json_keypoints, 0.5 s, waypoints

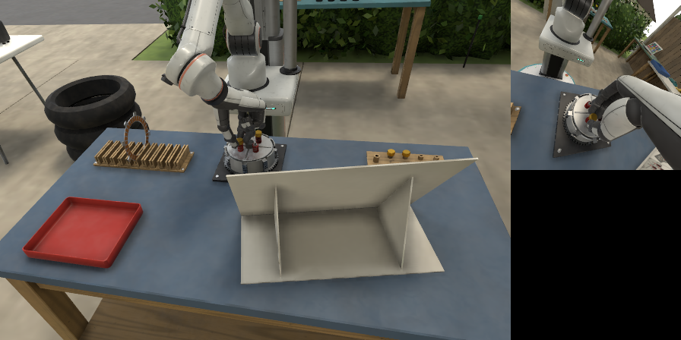R 553 85 104, -1 -1 -100, -88 47 0, 13, tips 22 50 176, 33 85 178, 9 84 177, -14 57 91, -30 56 82. Base. Camera 1304 316 636, -75 -19 -64, -19 98 -7
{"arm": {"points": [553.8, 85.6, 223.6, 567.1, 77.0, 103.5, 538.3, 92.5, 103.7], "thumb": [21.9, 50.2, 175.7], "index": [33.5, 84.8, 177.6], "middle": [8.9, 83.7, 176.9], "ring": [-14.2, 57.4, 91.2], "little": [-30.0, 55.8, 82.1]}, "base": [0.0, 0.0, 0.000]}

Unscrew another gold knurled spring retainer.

{"arm": {"points": [552.8, 86.9, 223.0, 562.0, 87.0, 103.0, 542.1, 85.3, 103.1], "thumb": [21.7, 58.4, 173.8], "index": [32.9, 80.4, 176.9], "middle": [8.8, 79.6, 176.1], "ring": [-14.0, 58.3, 83.2], "little": [-29.6, 57.9, 75.4]}}
